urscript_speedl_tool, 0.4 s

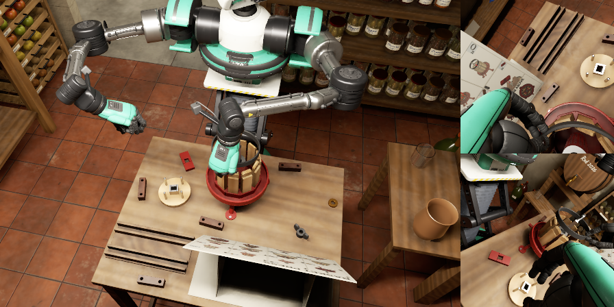R -302 874 730, 0 100 1, 99 0 14, 25, tips 15 26 125, 24 67 126, 6 67 125, -10 41 66, -22 39 59. L -10 892 617, 23 88 41, 45 -47 76, 1, tips 17 -37 125, 23 -52 125, 7 -54 125, -10 -42 56, -22 -42 51. Base. Camera 1146, 0 81 59, 100 0 0

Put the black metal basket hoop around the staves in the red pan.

speedl(in_tool([0.000, 0.000, 0.000, 0.00, 0.00, 0.00]), a=5) # right
rq_move(188) # right
set_thumb([0.000, 0.000, 0.000]) # right
set_index([0.000, 0.000, 0.000]) # right
set_middle([0.000, 0.000, 0.000]) # right
set_ring([0.000, 0.000, 0.000]) # right
set_little([0.000, 0.000, 0.000]) # right
speedl(in_tool([0.004, -0.017, 0.019, 0.00, -0.01, -0.02]), a=5) # left
rq_move(255) # left
set_thumb([-0.002, -0.002, 0.000]) # left
set_index([0.000, 0.000, 0.000]) # left
set_middle([0.000, 0.000, 0.000]) # left
set_ring([-0.002, -0.002, 0.000]) # left
set_little([0.000, 0.000, 0.000]) # left
set_base([0.000, 0.000, 0.000])
